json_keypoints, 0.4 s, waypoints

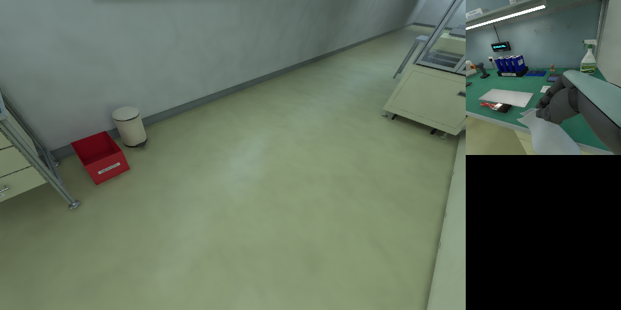R 434 -58 1062, 49 52 -70, 81 -57 14, 0, tips 13 37 125, 20 48 125, 5 50 126, -11 47 121, -28 48 110. Base. Camera -975 317 1430, 10 -73 -68, -98 -18 6
{"arm": {"points": [375.8, -120.6, 1146.7, 426.0, -52.3, 1061.1, 442.2, -63.6, 1063.9], "thumb": [13.5, 36.5, 125.2], "index": [20.5, 47.8, 124.7], "middle": [5.0, 49.5, 125.9], "ring": [-10.7, 46.7, 121.2], "little": [-28.4, 48.5, 109.6]}, "base": [0.0, 0.0, 0.000]}

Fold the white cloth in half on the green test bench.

{"arm": {"points": [367.1, -102.0, 1101.1, 411.7, -37.3, 1009.8, 428.2, -48.4, 1012.2], "thumb": [16.0, 50.7, 120.9], "index": [19.5, 41.7, 122.0], "middle": [5.0, 46.0, 124.5], "ring": [-10.2, 46.6, 121.1], "little": [-28.6, 48.4, 109.6]}, "base": [0.1, 0.1, 0.000]}
